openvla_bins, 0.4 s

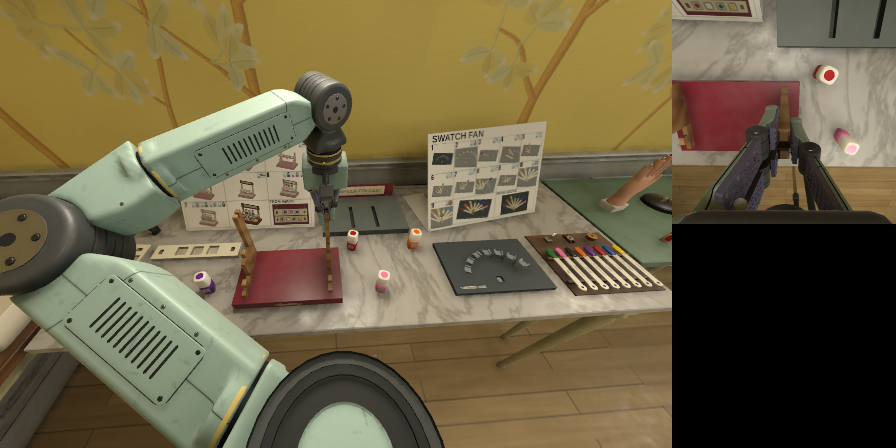R -22 -24 526, -1 66 75, 100 -4 5, 9. Base. Camera 548, 0 -70 -71

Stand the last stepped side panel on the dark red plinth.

128 128 136 120 128 128 1 128 128 128
